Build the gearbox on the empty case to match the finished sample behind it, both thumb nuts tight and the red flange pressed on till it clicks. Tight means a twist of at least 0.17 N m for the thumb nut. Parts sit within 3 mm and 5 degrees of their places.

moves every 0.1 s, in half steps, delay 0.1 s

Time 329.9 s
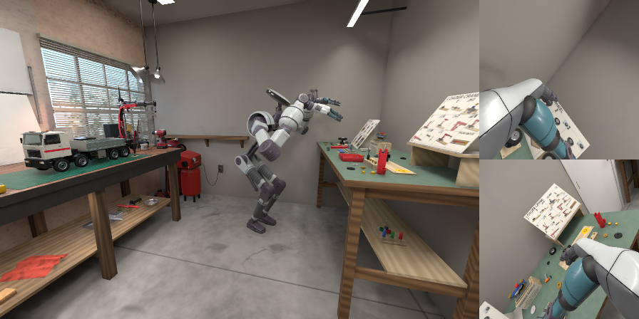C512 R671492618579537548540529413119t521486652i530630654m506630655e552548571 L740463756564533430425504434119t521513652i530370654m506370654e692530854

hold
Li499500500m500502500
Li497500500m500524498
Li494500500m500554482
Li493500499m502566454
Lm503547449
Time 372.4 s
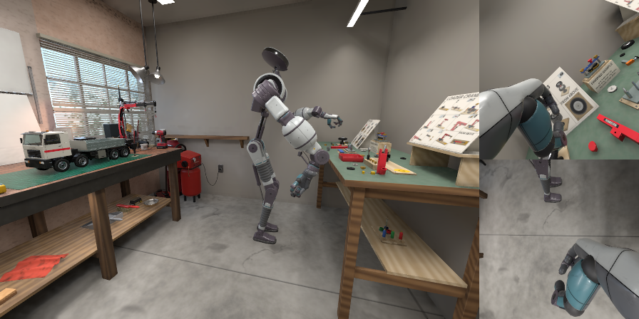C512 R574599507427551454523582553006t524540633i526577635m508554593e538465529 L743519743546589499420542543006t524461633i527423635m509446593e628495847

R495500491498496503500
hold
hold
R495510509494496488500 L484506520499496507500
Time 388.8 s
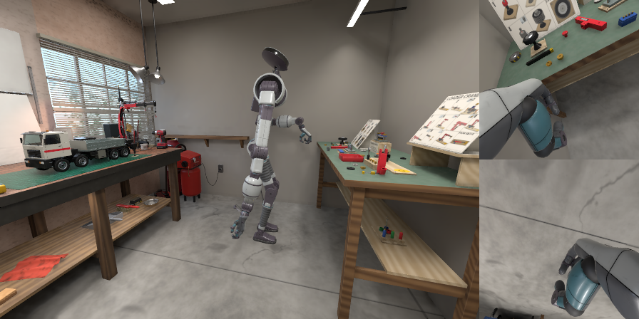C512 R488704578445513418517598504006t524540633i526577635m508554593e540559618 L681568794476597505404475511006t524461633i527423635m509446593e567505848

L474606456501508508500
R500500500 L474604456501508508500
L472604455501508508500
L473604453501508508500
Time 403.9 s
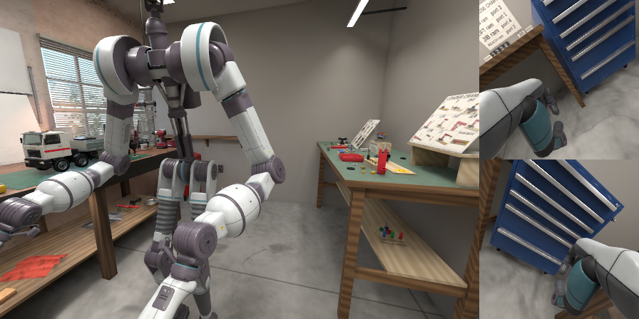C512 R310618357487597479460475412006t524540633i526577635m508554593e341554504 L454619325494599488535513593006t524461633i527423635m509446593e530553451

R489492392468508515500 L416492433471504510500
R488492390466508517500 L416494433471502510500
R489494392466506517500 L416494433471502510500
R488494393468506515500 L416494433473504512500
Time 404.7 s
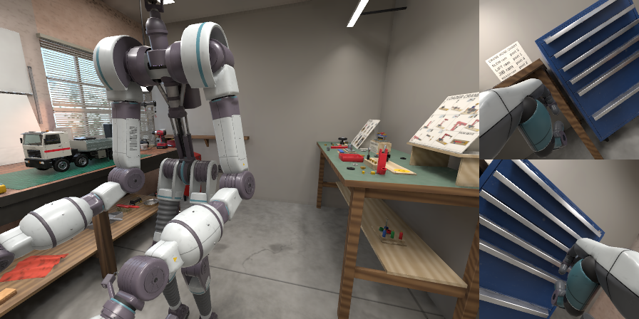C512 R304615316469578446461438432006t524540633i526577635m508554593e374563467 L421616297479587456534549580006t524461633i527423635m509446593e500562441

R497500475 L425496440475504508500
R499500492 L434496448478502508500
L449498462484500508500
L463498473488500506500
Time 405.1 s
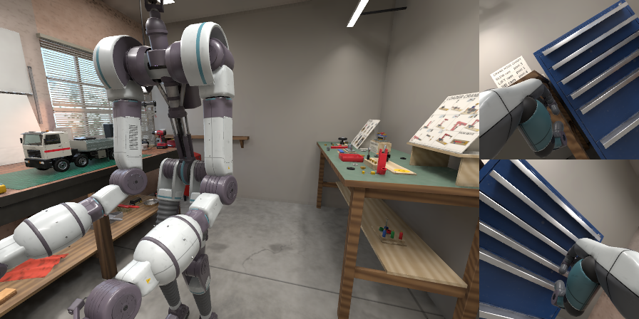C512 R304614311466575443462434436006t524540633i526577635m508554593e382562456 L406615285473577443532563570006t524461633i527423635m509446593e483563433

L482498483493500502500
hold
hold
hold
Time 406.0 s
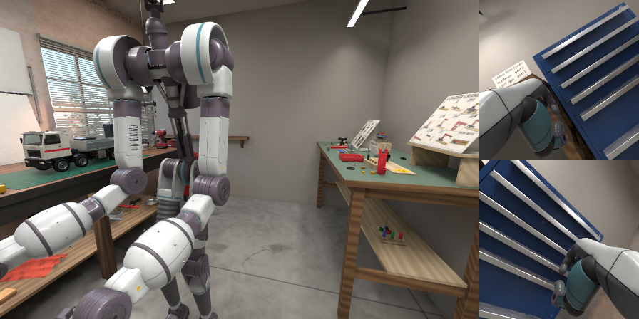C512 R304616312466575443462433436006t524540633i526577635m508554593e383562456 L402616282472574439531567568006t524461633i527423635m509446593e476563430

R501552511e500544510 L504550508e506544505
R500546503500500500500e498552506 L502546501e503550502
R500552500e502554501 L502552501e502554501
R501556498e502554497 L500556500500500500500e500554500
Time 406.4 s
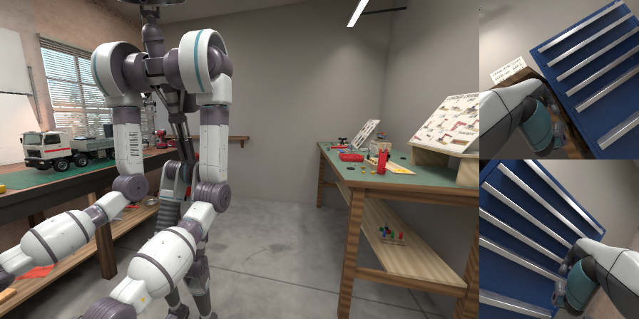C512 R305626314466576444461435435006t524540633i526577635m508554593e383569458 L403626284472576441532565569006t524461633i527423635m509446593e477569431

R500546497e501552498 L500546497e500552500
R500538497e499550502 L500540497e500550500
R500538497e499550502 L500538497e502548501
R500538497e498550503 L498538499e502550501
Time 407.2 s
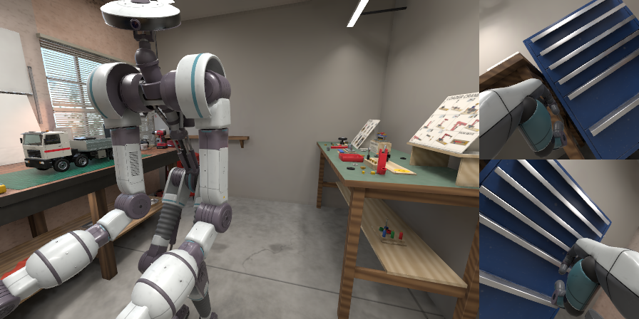C512 R305645313466575444461434435006t524540633i526577635m508554593e383592458 L403645283472575440532566568006t524461633i527423635m509446593e477593431

R498540499e500546500 L500540497e500546500
R500542497e501546498 L498540499e500546500
R500540497e498544499 L498538496e498544499
R500540497e501542498 L500540497e498542499
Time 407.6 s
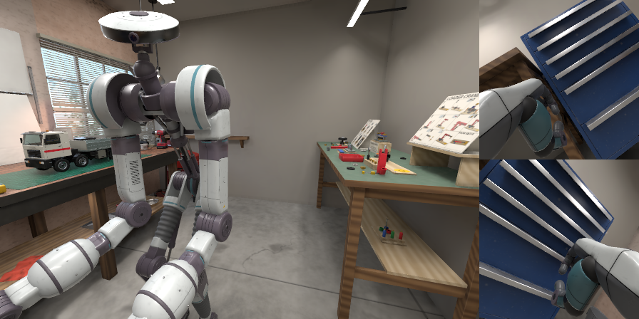C512 R305652313466575444461434435006t524540633i526577635m508554593e383599458 L403652283472575440532566568006t524461633i527423635m509446593e477600431

R500538497499500502500e501542498 L501540498e500542500
R500538497e501542498 L498540499e500542500
R500540497e501542498 L500540497e500542497
R498540499498500499500e500542497 L500540497e500542497
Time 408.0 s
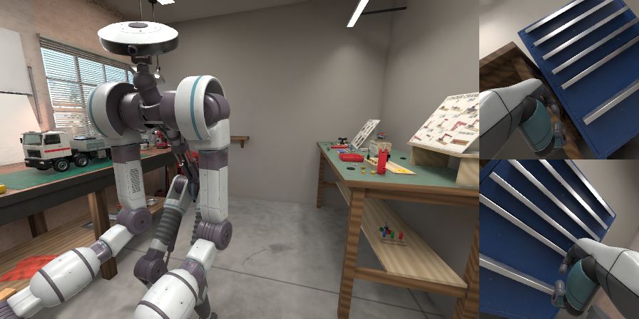C512 R304660312466575443462434435006t524540633i526577635m508554593e382608458 L403661283472575440532566568006t524461633i527423635m509446593e477609431

R500534497e499542502 L500534497499500502500e500542500
R500522497e495536503 L500522497e502536501
R500512497499500502500e497522500 L500510497e500522500
R498502499e498506499 Le500506497
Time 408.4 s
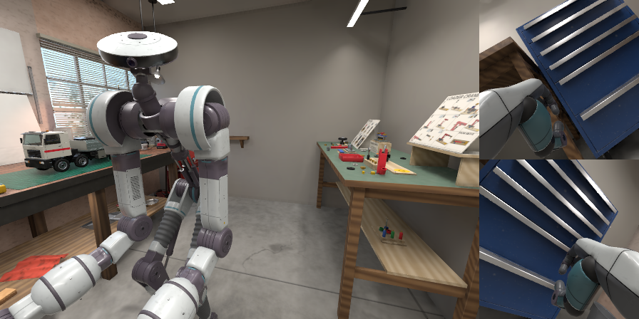C512 R304667312466575443461434436006t524540633i526577635m508554593e382617458 L403667282472575440531566568006t524461633i527423635m509446593e477617431

Re501498498 L498500499
hold
hold
R500502500
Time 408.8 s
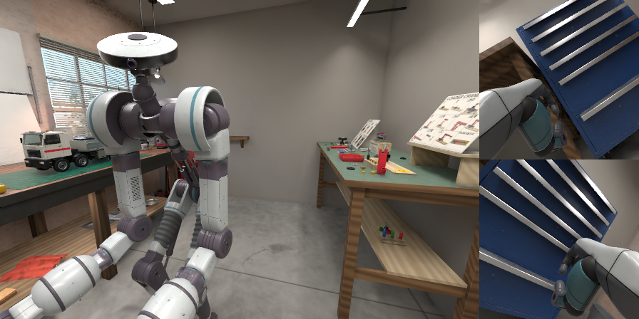C512 R304666312466574443462433436006t524540633i526577635m508554593e382617458 L402666282472575440531567568006t524461633i527423635m509446593e477617430

hold
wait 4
Le508500496
L499502502
hold
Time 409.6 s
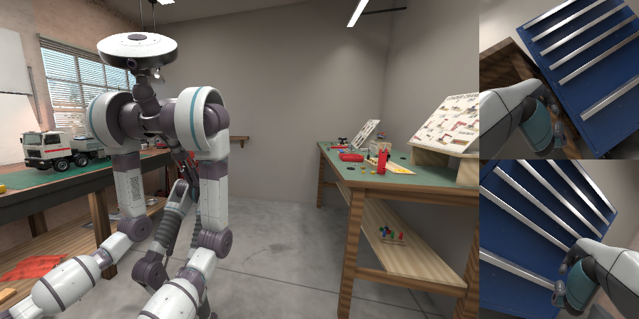C512 R304667312466574443462433436006t524540633i526577635m508554593e382617458 L402667282472575440531566568006t524461633i527423635m509446593e477617430

Le509500495
hold
Le513500493
hold
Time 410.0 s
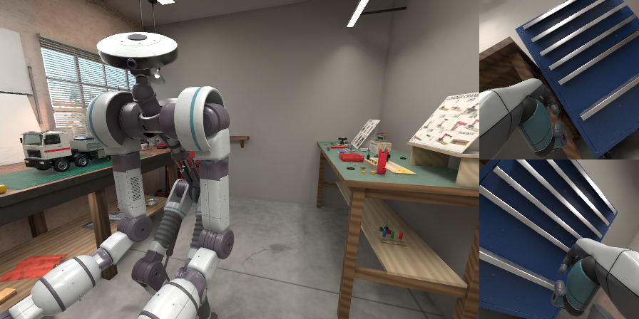C512 R304667312466574443462433436006t524540633i526577635m508554593e382617458 L402667282472575440531567568006t524461633i527423635m509446593e479618430

Le516498492
Le522498489
Le527498486
L500502500e533498481
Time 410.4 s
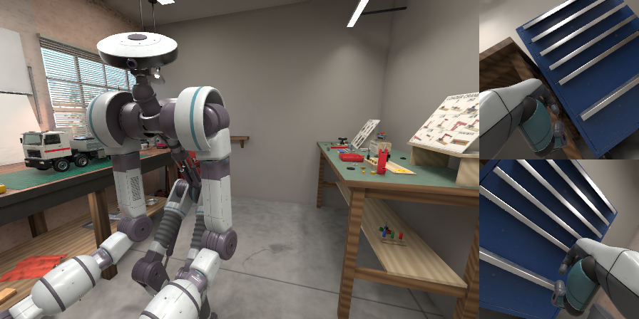C512 R304667312466574443462433436006t524540633i526577635m508554593e382617458 L402666282472574439531567568006t524461633i527423635m509446593e482617428

Le548494469
Le562490457
Le574484446
Le578480434
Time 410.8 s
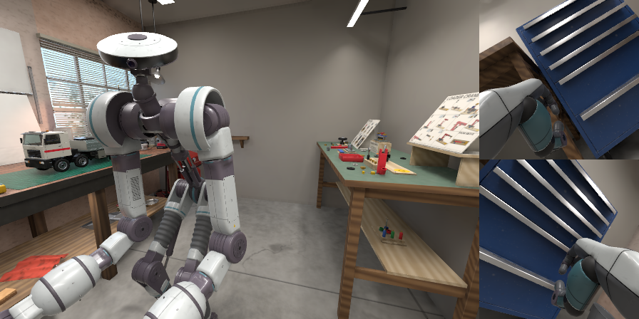C512 R304666312466574443462433436006t524540633i526577635m508554593e382617458 L402666282472574439531567568006t524461633i527423635m509446593e491616422

Le577474426
Le574468421
Le566464417
L502502501e559460417
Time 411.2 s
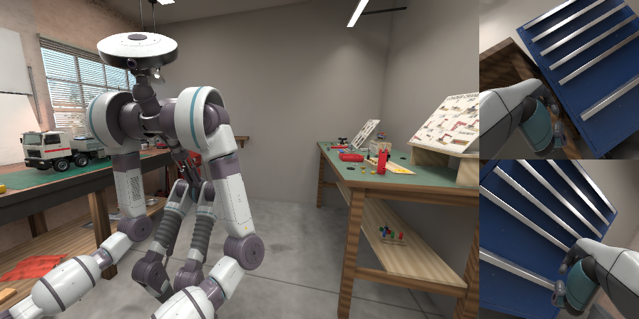C512 R304667312465574443462433436006t524540633i526577635m508554593e382617458 L402666282472574439530567568006t524461633i527423635m509446593e506611408

L502502501501502498500e542466431
Le523480462
hold
hold
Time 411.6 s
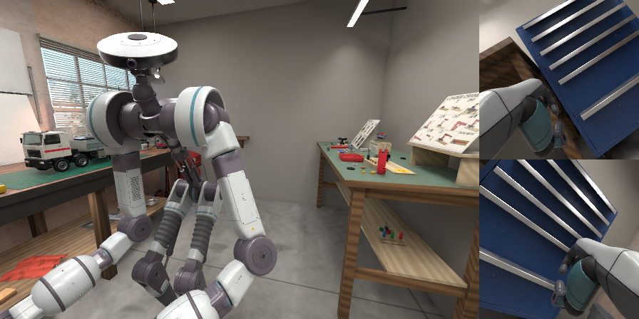C512 R304667311465574443462433436006t524540633i526577635m508554593e382617458 L402667282472574439531567568006t524461633i527423635m509446593e514605395

L500500500500500500500
hold
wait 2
Re488500506
hold
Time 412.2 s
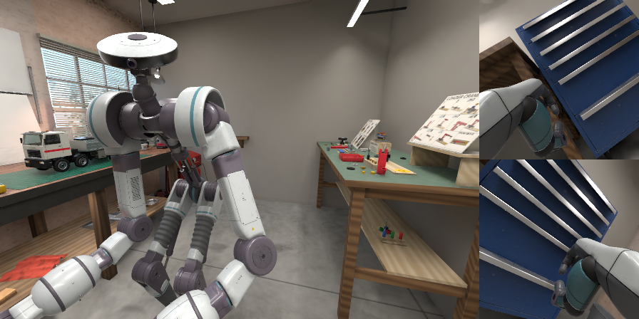C512 R304667312466574443462433436006t524540633i526577635m508554593e382617458 L402667282472574439531567568006t524461633i527423635m509446593e514605395

Re483502509
hold
R500500500e476502514
Re466500517
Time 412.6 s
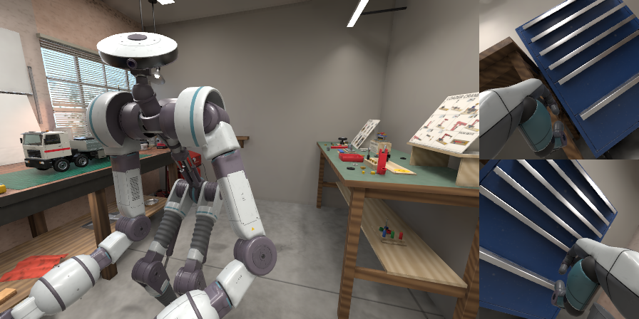C512 R304667312466574443462433436006t524540633i526577635m508554593e379617459 L402667282472575439531567568006t524461633i527423635m509446593e514605395

Re451500523
Re442498525
Re425496530
Re412492530
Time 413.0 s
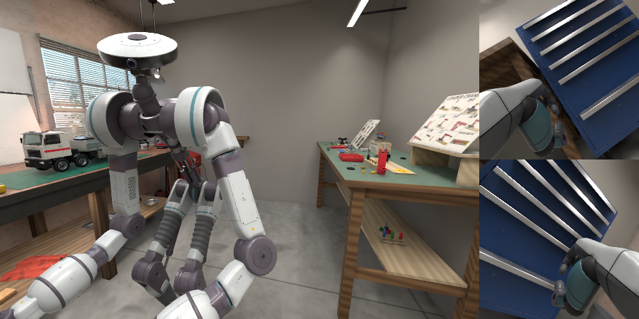C512 R304666311465574443462433436006t524540633i526577635m508554593e370617463 L402667282472575439531567568006t524461633i527423635m509446593e514605395

R499502502e404488528
Re400482523
R499500502e401478515
Re400474510
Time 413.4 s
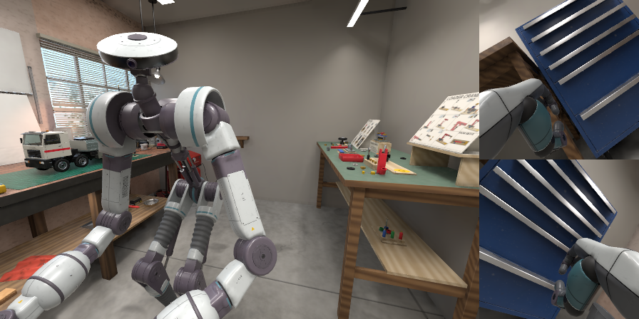C512 R304666311465574443462433436006t524540633i526577635m508554593e352615469 L402667282472574439531567568006t524461633i527423635m509446593e514605395

Re401470503
R497500500e403468497
Re406464489
R499502502e429470489
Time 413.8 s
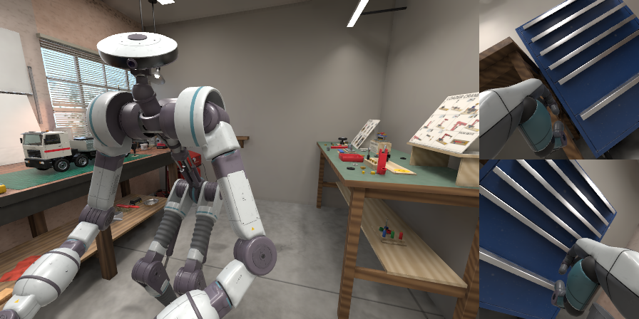C512 R304666312465574442462433437006t524540633i526577635m508554593e332609469 L402667282472575439531567568006t524461633i527423635m509446593e514605395

Re462482493
hold
hold
hold
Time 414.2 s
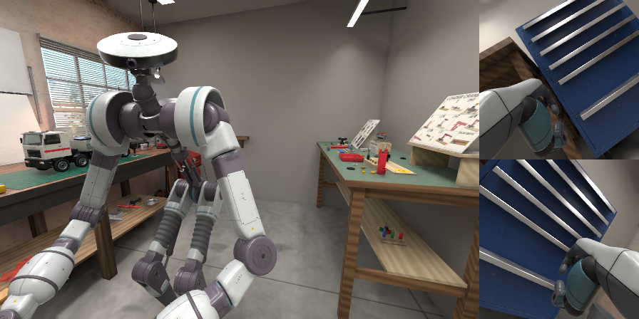C512 R304667312466574442462433436006t524540633i526577635m508554593e323605468 L402667282472575439531567568006t524461633i527423635m509446593e514605395

hold
R500502500 L500502500
R500510500e516516502 L502510501e493516515
R502520501e528530507 L502520501e488532528
R502530504e532540508 L500528503e484544533
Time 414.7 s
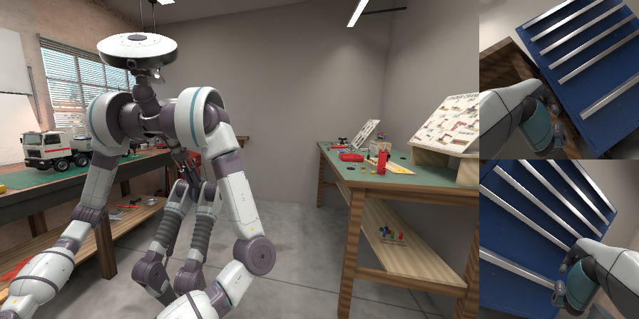C512 R304668312466574443462433436006t524540633i526577635m508554593e324606468 L403668282472575440531566568006t524461633i527423635m509446593e514606396

R500532500500500500500e529544505 L499532502e482548529
R500542500e529550502 L500544503e482552529
R502550501e530554501 L500550500500500500500e478556528
R502558501e531554499 L500556500e476556527
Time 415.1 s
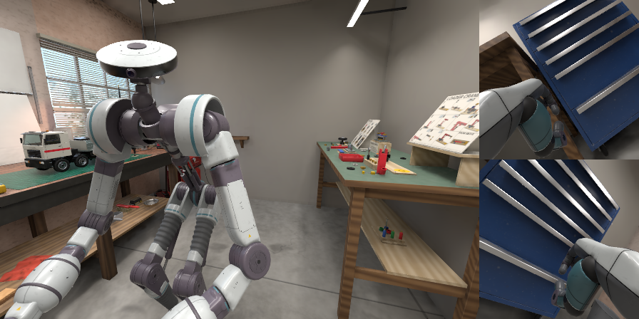C512 R304676312466575443462434436006t524540633i526577635m508554593e330615469 L403676282472575440531566568006t524461633i527423635m509446593e510615402

R502552501e524552499 L500552500e481554523
R499548502e518550499 L499548502e485552519
R500544500e516548500 L500542500e488550516
R500544500e516548500 L499542502e490550515
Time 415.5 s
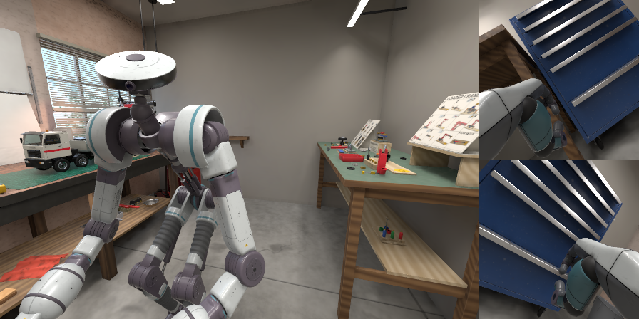C512 R304687312466575443462434436006t524540633i526577635m508554593e335626469 L403687283472575440532566568006t524461633i527423635m509446593e507627407

R500542500e513548500 L500542500e490550513
R503546500e514550501 L501544498e490550513
R501544498500500500500e513550500 L500544500e490552513
R500544500e513550500 L500546500e489552514
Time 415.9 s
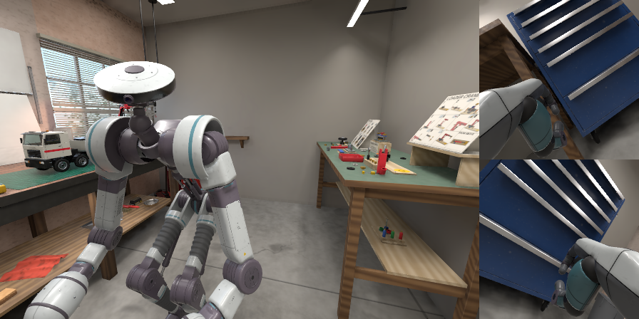C512 R305697312466575443462434436006t524540633i526577635m508554593e339638469 L403697283472575440532566568006t524461633i527423635m509446593e504640410

R500542500e513550500 L500544500e490552513
R500542500e512550502 L500542500e491552511
R498544499e513552500 L500544500e490552513
R501544498e513552500 L500546500e489552514
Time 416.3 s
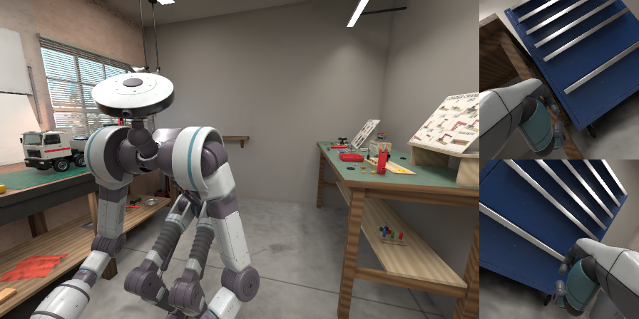C512 R304705312466575443462434436006t524540633i526577635m508554593e341646470 L403705282472575440532566568006t524461633i527423635m509446593e502647412

R501546498e516552500 L500546500e486554514
R498544499e513552500 L500542500e489554514
R500546500e513552500 L499544502e486554514
R500542500e513552500 L501542498e487552513
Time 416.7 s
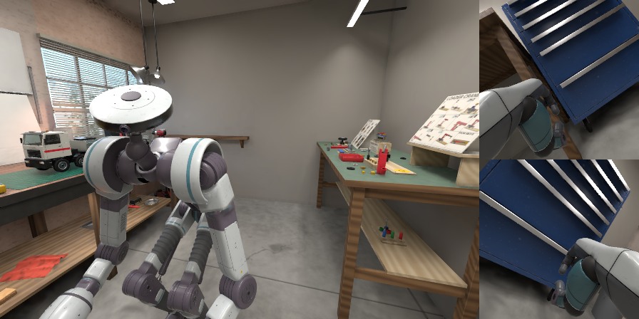C512 R304716312466575443462434436006t524540633i526577635m508554593e344659470 L403715283472575440532566568006t524461633i527423635m509446593e500661415

R500540500e516550500 L500542497e484552513
R500538500e513550500 L498538499e487550513
R501540498e514550498 L498540499e486550514
R500542497e518550497 L501542498e478552518
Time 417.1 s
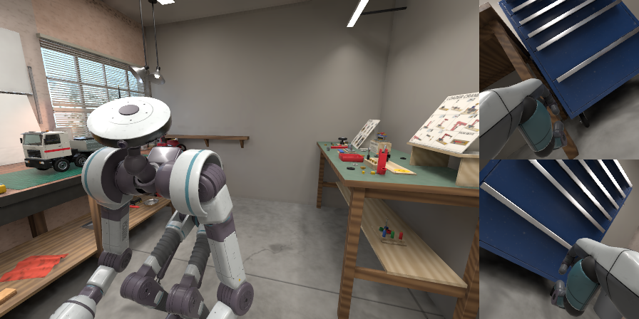C512 R304723312466575443462434436006t524540633i526577635m508554593e346667470 L402723282472575440532566568006t524461633i527423635m509446593e497669417

R500542497e521550496 L500540497e478550518
R501540498e521548496 L498538499e478548518
R498538499e521546496 L500538497e475546518
R500538500e524546496 L497540500e467546522
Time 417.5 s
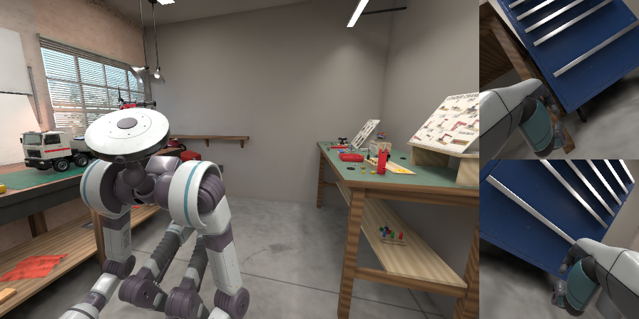C512 R304731312466575443462434436006t524540633i526577635m508554593e350677469 L403731282472575440532566568006t524461633i527423635m509446593e494679420

R501538498e528546494 L498538499e464544525
R498538499e532544492 L500538500e463542524
R500536497e532542492 L501534498e469538519
R498528499e528538494 L501528498e483534512
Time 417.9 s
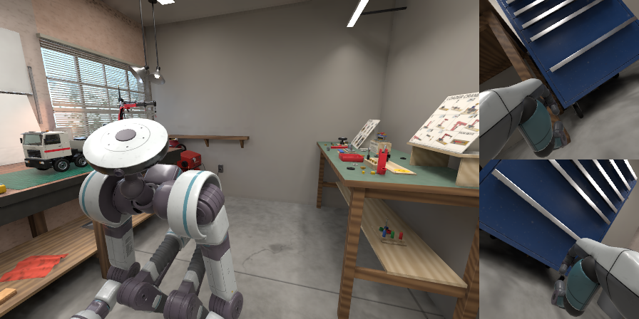C512 R304739312466575443462434436006t524540633i526577635m508554593e355686468 L402739282472575440532566568006t524461633i527423635m509446593e487688425

R500520500e531528494 L498520499e481524511
R500512500e533516491 L500512500e477512513
Re527506491 L500504500499500502500e478504511
L500502500
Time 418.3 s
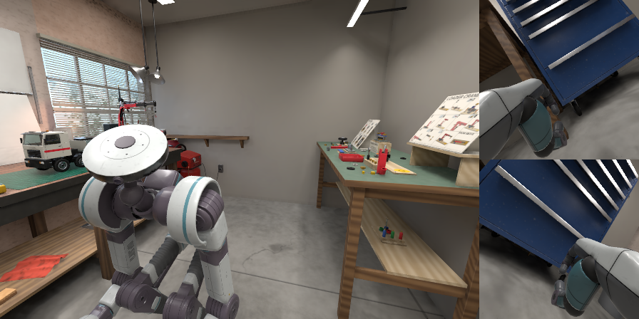C512 R304743312466575443462434436006t524540633i526577635m508554593e361692467 L402743282472575440532566568006t524461633i527423635m509446593e483693427

hold
hold
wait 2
Le511500493
Le523500487
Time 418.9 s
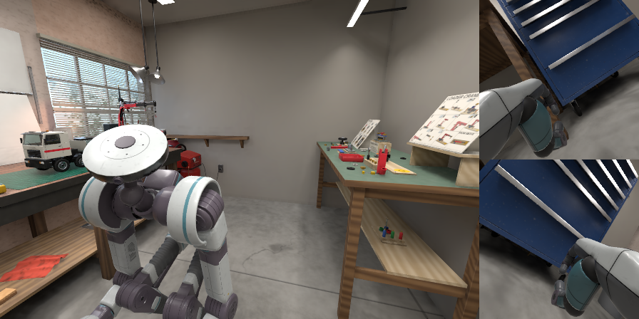C512 R304743312466575443462434436006t524540633i526577635m508554593e363692466 L402743282472574439531567567006t524461633i527423635m509446593e482693428

Le532498482
Le540496476
Re503500500 Le550494466
Re500500500 Le559494458
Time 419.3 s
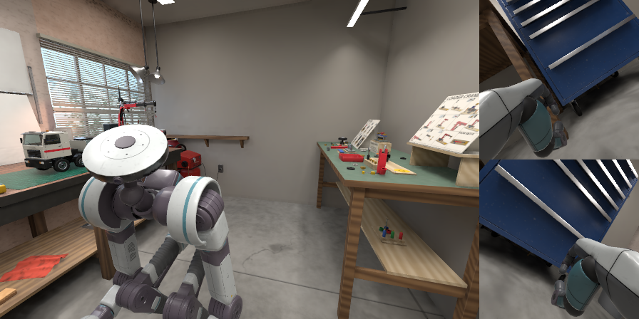C512 R304743312466575443462434436006t524540633i526577635m508554593e363692466 L402743282472574439531567567006t524461633i527423635m509446593e488693424

Le566490450
Re500500500 L502502501e566486443
Re500500500 Le564484439
Le561482436
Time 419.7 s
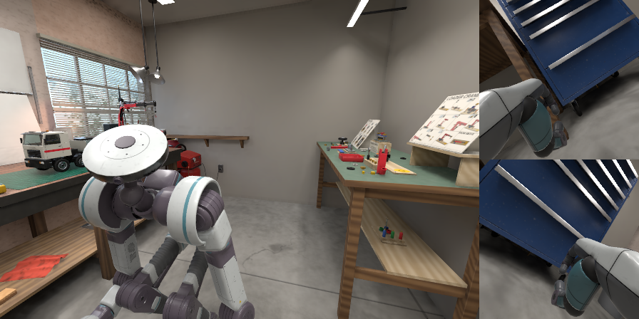C512 R304743312466575443462434436006t524540633i526577635m508554593e363692466 L402743282472574439531567567006t524461633i527423635m509446593e500691415

Le556480432
Le552476432
Re500500500 Le546474429
Le542472428
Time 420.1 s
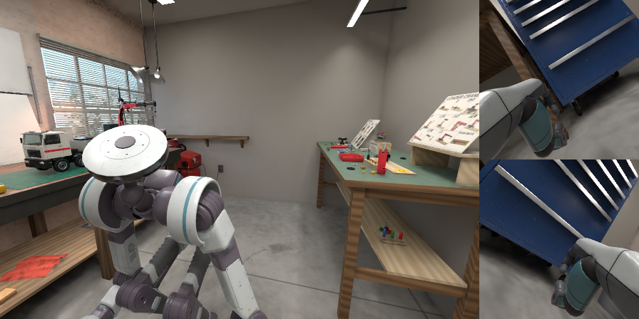C512 R304743312466575443462434436006t524540633i526577635m508554593e363692466 L402743282472574439531567567006t524461633i527423635m509446593e512687402

Re500500500 Le539472429
Re500500500 Le533470429
R496502499e493500499 L497502498e524474432
R474510487497500500500e456498491 L482510483e496488448
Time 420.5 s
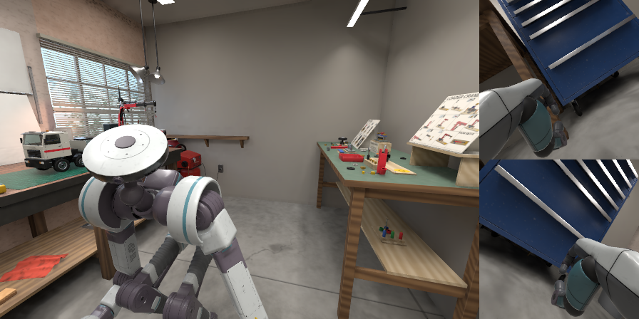C512 R304743312466575443462434436006t524540633i526577635m508554593e362692466 L402743282472574439531567567006t524461633i527423635m509446593e521680384

R446520475497498500500e409494479 L465520470500500500500e463506463
R418528462499496502500e381490464 L447528455
R404532457499496502500e379486447 L436532446497500500500
R398534452497496500500e379478437 L429534438
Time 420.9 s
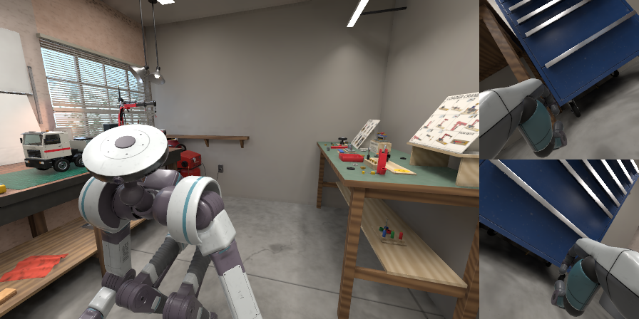C512 R295746307466574442463432436006t524540633i526577635m508554593e348691462 L396746276472574439531567567006t524461633i527423635m509446593e514682378

R396536450497496500500 L428536440497500500500
R395536452497496500500 L428536440
R397534453497496500500 L431536442499500502500
R401532457499496502500 L437532444
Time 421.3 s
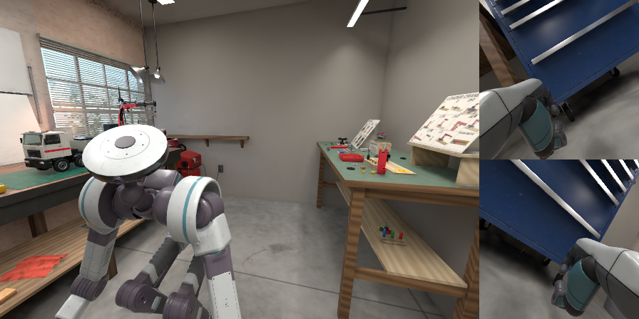C512 R274753296466572439465430437006t524540633i526577635m508554593e322685447 L382754263471572437530569565006t524461633i527423635m509446593e494685370

R410528459500496500500 L443528452497500500500
R427524467 L454524461e429484454
R443516475500498500500 L467518471e447484460
R472510488 L484508482
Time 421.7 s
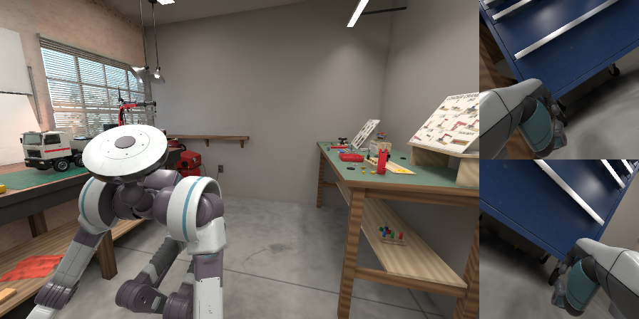C512 R256759287468570437468429438006t524540633i526577635m508554593e306676429 L370760253470571436530571564006t524461633i527423635m509446593e476683361

R489502494 L493504497
hold
hold
L500500500
